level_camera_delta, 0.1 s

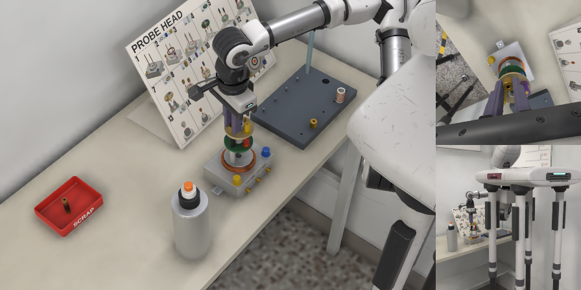R 18 1069 986, 0 100 0, -59 0 81, 17. Base. Camera 1258, -1 76 65, 100 1 0

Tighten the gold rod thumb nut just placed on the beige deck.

R501501500500562500495
